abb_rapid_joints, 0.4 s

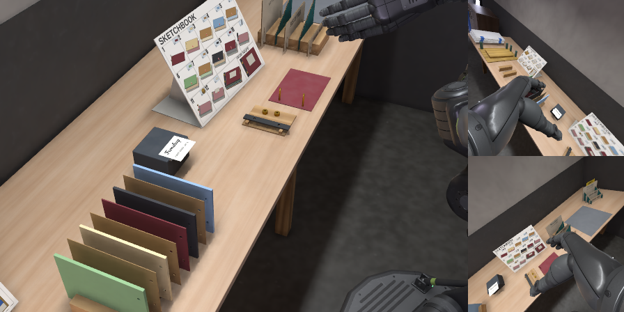R joints 104 43 -51 104 -101 93 -70, 471 -130 560, 27 74 -62, 86 -47 -19, 96, tips 15 -12 123, 21 106 124, 4 106 125, -13 107 122, -28 104 102. L joints 61 141 9 131 111 -87 133, 197 371 602, 86 -6 -51, -4 -100 7, 96, tips 15 12 123, 21 -106 124, 4 -106 125, -13 -107 122, -28 -104 102. Torso joints 383. Base. Camera -339 1087 1016, 58 -48 -66, -64 -77 0
T_ROB_R: MoveAbsJ [104.5,43.3,-51.5,103.6,-100.9,92.6,-70.5], vmax, fine, tool0;
T_ROB_R: g_MoveTo 96.0;
T_ROB_R: Set_thumb [14.9,-12.0,123.1];
T_ROB_R: Set_index [21.1,105.7,124.2];
T_ROB_R: Set_middle [3.9,106.2,125.3];
T_ROB_R: Set_ring [-12.6,106.7,121.6];
T_ROB_R: Set_little [-28.2,104.4,102.2];
T_ROB_L: MoveAbsJ [60.6,140.9,9.2,131.1,111.0,-87.1,132.6], vmax, fine, tool0;
T_ROB_L: g_MoveTo 96.0;
T_ROB_L: Set_thumb [15.0,12.0,123.1];
T_ROB_L: Set_index [21.1,-105.6,124.2];
T_ROB_L: Set_middle [4.0,-106.2,125.3];
T_ROB_L: Set_ring [-12.6,-106.9,121.5];
T_ROB_L: Set_little [-28.2,-104.4,102.2];
Set_torso [382.7];
Set_base [0.0,0.0,0.0];

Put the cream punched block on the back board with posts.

T_ROB_R: MoveAbsJ [104.4,43.3,-51.4,103.6,-100.8,92.6,-70.4], vmax, fine, tool0;
T_ROB_L: MoveAbsJ [60.7,140.9,9.2,131.0,111.0,-87.1,132.5], vmax, fine, tool0;
